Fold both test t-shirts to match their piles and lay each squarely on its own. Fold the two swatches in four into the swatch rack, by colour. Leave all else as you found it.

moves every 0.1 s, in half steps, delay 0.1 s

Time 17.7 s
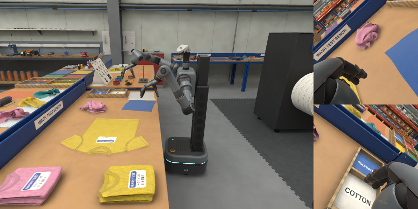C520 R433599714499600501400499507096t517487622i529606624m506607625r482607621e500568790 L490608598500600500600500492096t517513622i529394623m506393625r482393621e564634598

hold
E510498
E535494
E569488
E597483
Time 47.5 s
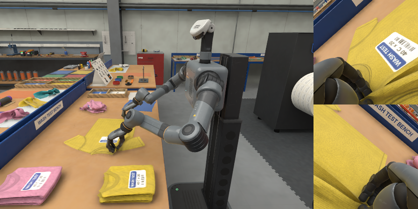C520 R452646570499600501400499503003t518542620i525560623m506562623r486561621e537595638 L450646477500600500600500497001t518457619i525441623m506439623r486439621e539591412

Rt502517492i499488496m500493498r500497500 Lt502484493i499512496m500507498r500503500
Rt502518491i499486495m500493498r500497500 Lt502482491i499514495m500508497r500503500
Rt502518491 Lt502481491i499515495m500508497
Rt503519491i499485495m500493498r500498500 Lt502480491m500508497r500502500
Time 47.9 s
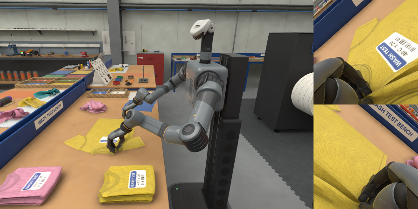C520 R452646570499600501400499503000t518545619i525559623m506559623r486558621e537595638 L450645477500600500600500497000t519456620i525441623m506441623r486442621e539591412

Ri499485494m500492497r500498500 Lt502480490i499516494m500508497r500502500
Rt503519491i499484494r500498500 Lt502479490i499517493m500509497r500502500
Rt503520490m500491497r500498500 Lr500502500
Rr500498500
Rt503521489i499483493 Lt502478489i499518493m500509496
Rm500491496r500498500 Lr500501500
Ri499483493
Rm500490496 Lm500509496
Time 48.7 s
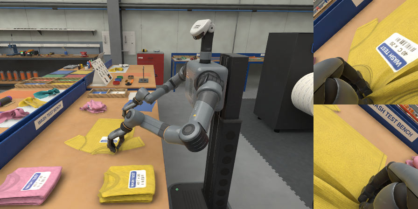C520 R452645570499600501400499503000t518546620i524558624m506559624r487553621e537595638 L450645477499600500600501497000t519456620i525441624m506442624r487446621e539591412

hold
Ri499483493
Ri499482493
Rt503522489
hold
Rr500499500
Ri499482492m500489495
R501496503 L501494498
R505484504t504522488 L503480499
R508466502 L503462497t502477489i498519493m500509496r500501500
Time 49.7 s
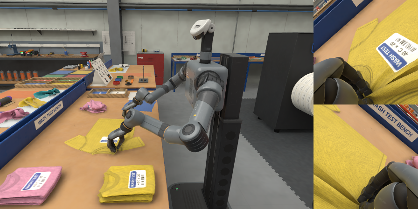C520 R452645570499600501400499503000t517546620i524557624m506558625r487552621e537595638 L450645477500600500600500497000t519456620i525440624m506443624r487446621e539591412

R510452501t504521489r500499500 L505448497
R510448501 L508444496i498519492m500509496
R510448501 L509446497t503476488i498520492m500510496r500501500
R513448500 L509446499
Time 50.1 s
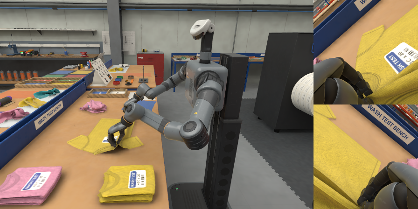C520 R454636570499600501400499503000t517547620i524554624m506558625r487552621e537591641 L451635476500600500600500497000t519456621i525440625m506443624r487447621e539587410

R513446500 L509444499r500501500
R513446500e494472513 L511446497t503475487i498521491m500510495r500501500
R513446500 L513446500
R513446500 L515446501e499472489
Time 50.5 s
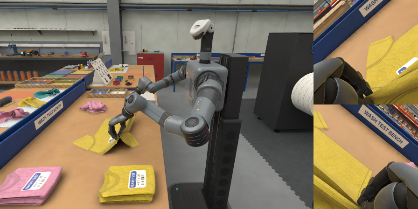C520 R457625570499600501400499503000t517547620i524554624m506558625r487551621e536587643 L453623476499600500600501497000t519456621i525441625m506444625r487448621e539582408

R513446500 L515448501e499468489
R511456499 L513458500
R509468499 L511468499
R504484499 L507482498
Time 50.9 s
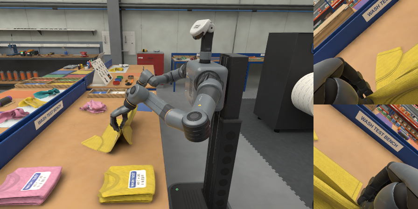C520 R460613570499600501400499503000t517548620i524554624m506558625r487551621e535582645 L457612476499600500600501497000t519456621i525441625m506444625r487449621e539575405

hold
hold
hold
hold
hold
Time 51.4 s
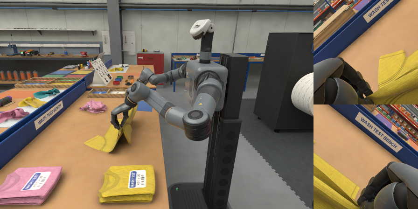C520 R460612570500600501400500503000t516548620i524554624m506559625r487551621e535581645 L457610476500600500600500497000t519456621i525441625m506444625r487449621e539575405

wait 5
R506486502499498497500 L504488499501500498500
R510472501500500494500 L511474499500500494500
R517458499499500489500e488512492 L519460500499500489500
R521446499500500487500e481564467 L523450499500500487500
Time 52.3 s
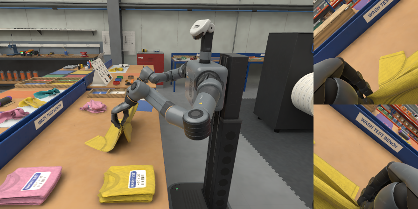C520 R461609570502600501400502502000t516548620i524554624m506559625r487551621e534580645 L458608476502600500600498497000t519456621i525441625m506444625r487449621e539574405

R523444501500500487500e473578449 L523444499500500487500
R523442501501500485500e463550452 L521442499500500487500
R521442499501500485500e455516464 L520442496501500485500
R522442497501500485500e456484481 L520442496499500485500
